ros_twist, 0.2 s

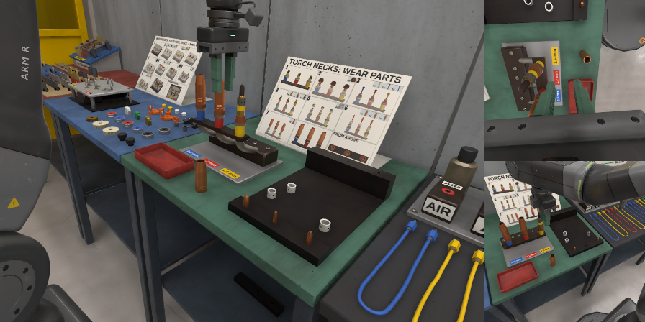R 568 86 242, 0 0 -100, -100 8 0, 26. Base. Camera 56 -346 390, 73 52 -45, 60 -80 5

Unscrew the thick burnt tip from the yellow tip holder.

twist: {linear: {x: 0.115, y: -0.011, z: 0.091}, angular: {x: 0.00, y: 0.01, z: -2.05}}
gripper: {position: 0.026}
cmd_vel: {linear: {x: 0.000, y: 0.000}, angular: {z: 0.00}}
